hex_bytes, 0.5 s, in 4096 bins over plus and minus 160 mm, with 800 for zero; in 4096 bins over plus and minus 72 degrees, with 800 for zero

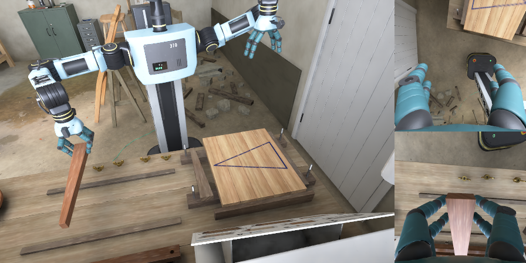R -460 516 582, -1 100 -1, 97 1 25, 41, tips 19 -27 130, 19 30 131, -19 28 131, -19 -26 131. L 248 304 888, 0 100 0, -93 0 -36, 112, tips 19 66 131, 19 -66 131, -19 -66 131, -19 66 131. Base. Camera 676, -4 62 78, 100 6 0

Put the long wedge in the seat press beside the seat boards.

941DDE80B800800800C3C8008008008008008008008008008008008008027FB802800800800000800800800800800800800800800800800800800800800
